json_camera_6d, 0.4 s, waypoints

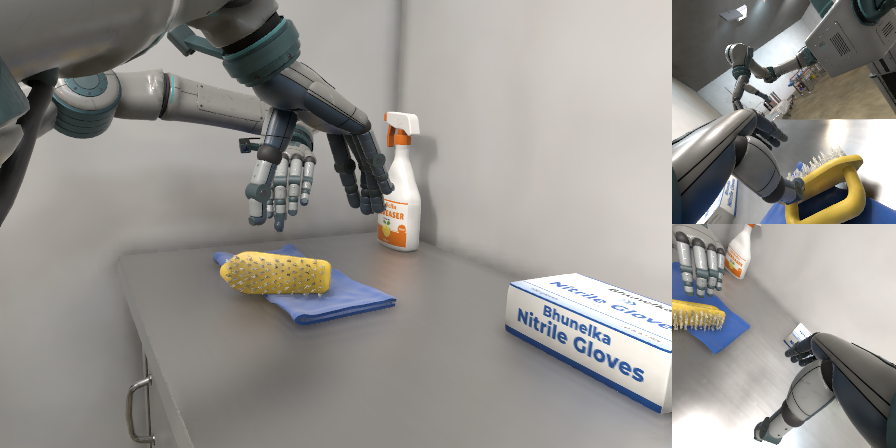R -22 -18 510, -3 97 22, 82 -11 57, 93, tips 15 -10 122, 21 103 119, 4 105 123, -12 106 119, -28 102 98. L -86 -12 774, -1 97 -24, 1 24 97, 58, tips 15 -12 122, 21 -84 123, 4 -85 123, -12 -85 119, -28 -85 106. Camera 276, 3 -98 -21
{"right": {"position": [-0.022, -0.018, 0.510], "rotation": [-0.577, -0.195, 0.793, 0.817, -0.106, 0.567], "gripper": 0.093, "thumb": [0.015, -0.010, 0.122], "index": [0.021, 0.103, 0.119], "middle": [0.004, 0.105, 0.123], "ring": [-0.012, 0.106, 0.119], "little": [-0.028, 0.102, 0.098]}, "left": {"position": [-0.086, -0.012, 0.774], "rotation": [-1.000, -0.005, 0.015, 0.013, 0.240, 0.971], "gripper": 0.058, "thumb": [0.015, -0.012, 0.122], "index": [0.021, -0.084, 0.123], "middle": [0.004, -0.085, 0.123], "ring": [-0.012, -0.085, 0.119], "little": [-0.028, -0.085, 0.106]}}

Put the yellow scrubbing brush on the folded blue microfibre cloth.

{"right": {"position": [-0.022, -0.018, 0.510], "rotation": [-0.577, -0.196, 0.793, 0.817, -0.106, 0.567], "gripper": 0.093, "thumb": [0.015, -0.010, 0.122], "index": [0.021, 0.103, 0.120], "middle": [0.004, 0.105, 0.123], "ring": [-0.012, 0.106, 0.119], "little": [-0.028, 0.102, 0.098]}, "left": {"position": [-0.085, 0.017, 0.764], "rotation": [-0.997, -0.019, 0.079, 0.071, 0.259, 0.963], "gripper": 0.056, "thumb": [0.015, -0.015, 0.122], "index": [0.021, -0.085, 0.123], "middle": [0.004, -0.084, 0.123], "ring": [-0.012, -0.084, 0.119], "little": [-0.028, -0.085, 0.106]}}
